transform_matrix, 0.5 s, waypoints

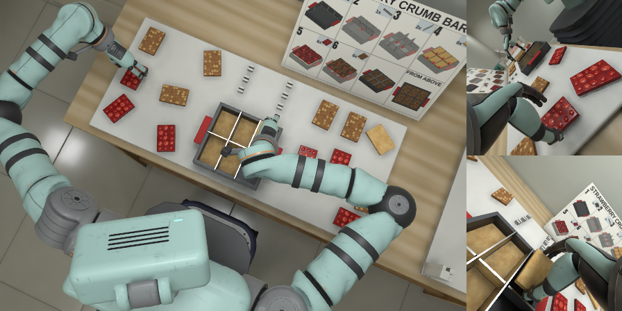R 431 -53 83, 0 0 -100, 100 0 0, 71, tips 12 -1 105, 18 82 106, 3 83 105. L 458 360 52, 0 0 -100, 5 100 0, 57, tips 12 -4 104, 17 -74 105, 3 -74 105. Base. Camera 181 -77 1112, 16 7 -98, 41 -91 0
right matrix: -0.004 1.000 0.002 0.431 1.000 0.004 0.000 -0.053 0.000 0.002 -1.000 0.083; gripper: 0.071; thumb: 0.012 -0.001 0.105; index: 0.018 0.082 0.106; middle: 0.003 0.083 0.105
left matrix: -0.999 0.048 -0.001 0.458 0.048 0.999 -0.003 0.360 0.000 -0.003 -1.000 0.052; gripper: 0.057; thumb: 0.012 -0.004 0.104; index: 0.017 -0.074 0.105; middle: 0.003 -0.074 0.105
base: 0.000 0.000 0.000

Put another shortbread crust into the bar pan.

right matrix: -0.004 1.000 0.001 0.431 1.000 0.004 0.000 -0.055 0.000 0.001 -1.000 0.082; gripper: 0.057; thumb: 0.013 0.013 0.105; index: 0.017 0.075 0.107; middle: 0.003 0.077 0.105
left matrix: -0.999 0.048 -0.001 0.459 0.048 0.999 -0.002 0.360 0.001 -0.002 -1.000 0.052
